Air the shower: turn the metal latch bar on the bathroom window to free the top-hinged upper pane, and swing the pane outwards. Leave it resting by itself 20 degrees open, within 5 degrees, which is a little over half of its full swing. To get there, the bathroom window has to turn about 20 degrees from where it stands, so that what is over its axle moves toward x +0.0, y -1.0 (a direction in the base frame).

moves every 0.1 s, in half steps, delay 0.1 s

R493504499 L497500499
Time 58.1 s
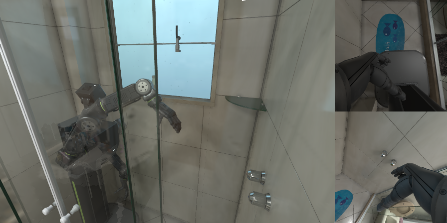C521 R500578413500600500593500464081t513490603i518589604m503589605r489590602l476588586e411571418 L399777499438566458427432501081t513510603i518411604m503410605r489410602l476412586e359689554

R495500498 L499498498
R495494498e517502507 L499492498e505496502
R493484499e514490506 L498482501e505484502
R491472500e513476505 L498470501e507472501
R493462499e514468506 L497460499e505462502
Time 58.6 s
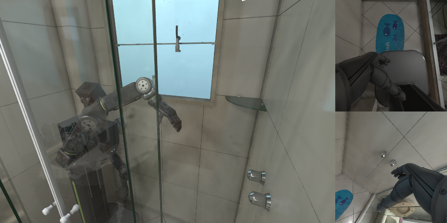C521 R500575413500600500593500464081t513490603i518589604m503589605r489590602l476588586e411568419 L399774499438566458427432501081t513510603i518411604m503410605r489410602l476412586e359686554

R493452499e519464506 L499450498e505454502
R495442498e524464513 L499440498e504448505
R493436499e523460511 L497434499e503444505
R493438499e521456510 L497436499e503444505
R493444499e517456507 L497442499e505446502
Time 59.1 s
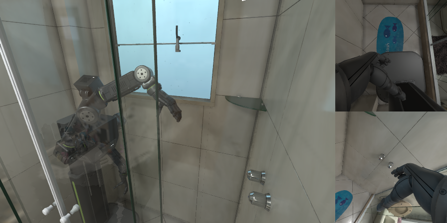C521 R500564413500600500593500464081t513490603i518589604m503589605r489590602l476588586e412560419 L399763499438566457427432501081t513510603i518411604m503410605r489410602l476412586e358677554

R492444497e516456505 L497444499e505448502
R494446496e516456505 L497444499e505448502
R494446496e516456505 L497444499e506448504
R492446497e517456507 L497444499e506448504
R493446499e517456507 L498444501e506448504
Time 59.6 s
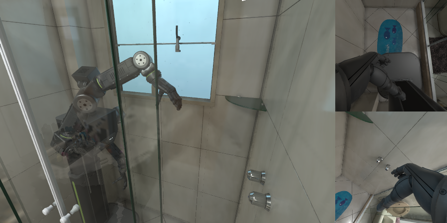C521 R500550413500600500593500464081t513490603i518589604m503589605r489590602l476588586e412545419 L399749499438566457427432501081t513510603i518411604m503410605r489410602l476412586e358661554

R493446499e517456507 L498444501e506448504
R493446499e519456506 L497444499e506448504
R493444499e517456507 L497442499e506448504
R492444497e517456507 L499442498e506448504
R492446497e517456507 L499444498e505448502
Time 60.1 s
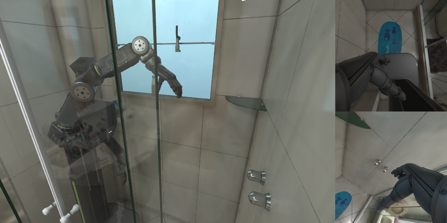C521 R500539413500600500593500464081t513490603i518589604m503589605r489590602l476588586e412535419 L399738499438566457427432501081t513510603i518411604m503410605r489410602l476412586e358651554

R492446497e519456506 L497444499e505448502
R493446499e519456506 L497442499e506448504
R493446499e519456506 L497442499e506448504
R491446500e519456506 L497444499e508448503
R491446500e519456506 L497444499e508448503
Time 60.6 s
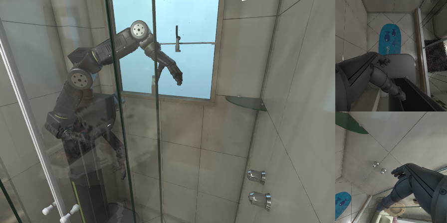C521 R500525413500600500593500464081t513490603i518589604m503589605r489590602l476588586e411519419 L399724499438566458427432501081t513510603i518411604m503410605r489410602l476412586e358636554

R492446497e519456506 L497444499e508448503
R492450497e519458506 L497446499e508450503
R492456497e514456502 L497454499e512454501
R492468497e512462501 L497466499e512464501
R490478498e513478503 L499476498e512478501
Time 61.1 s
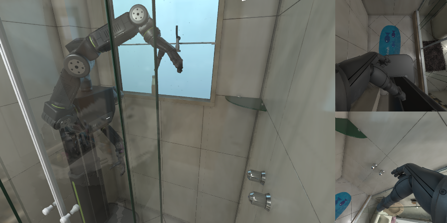C521 R500514413500600500593500464081t513490603i518589604m503589605r489590602l476588586e411507418 L399714499438566458427432501081t513510603i518411604m503410605r489410602l476412586e359625554

Re517496507
hold
R493502499
hold
hold
